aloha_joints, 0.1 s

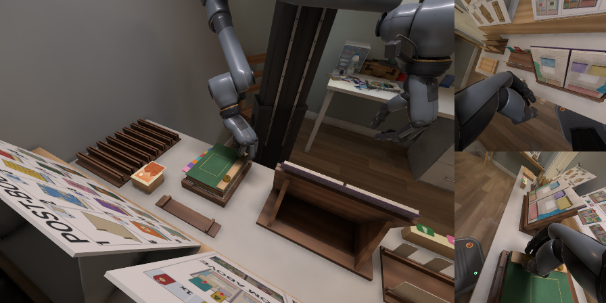R joints -56 24 -21 121 30 -28 -41, 175 -204 82, 0 0 -100, 81 59 0, 14, tips 16 31 123, 25 61 124, 6 62 125, -14 43 56. L joints -1 26 -52 134 3 -113 76, 307 85 271, -44 -8 -90, -83 -34 44, 10, tips 17 -33 124, 25 -60 124, 6 -61 125, -14 -61 121. Torso joints 931. Base. Camera 676 -337 513, -76 12 -64, 9 99 8
[-0.024, 0.462, -0.911, 2.339, 0.056, -1.977, 1.324, 0.11, 0.017, -0.033, 0.124, 0.025, -0.060, 0.124, 0.006, -0.061, 0.125, -0.014, -0.061, 0.121, -0.982, 0.424, -0.372, 2.110, 0.527, -0.484, -0.710, 0.15, 0.016, 0.031, 0.123, 0.025, 0.061, 0.124, 0.006, 0.062, 0.125, -0.014, 0.043, 0.056, 0.931, 0.000, 0.000, 0.000]

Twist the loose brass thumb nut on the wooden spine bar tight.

[-0.022, 0.460, -0.913, 2.338, 0.055, -1.979, 1.326, 0.11, 0.016, -0.033, 0.124, 0.024, -0.060, 0.124, 0.006, -0.060, 0.124, -0.013, -0.061, 0.121, -0.960, 0.479, -0.384, 2.111, 0.563, -0.487, -0.727, 0.00, 0.017, 0.034, 0.122, 0.025, 0.060, 0.123, 0.006, 0.060, 0.124, -0.013, 0.043, 0.056, 0.931, 0.000, 0.000, 0.000]
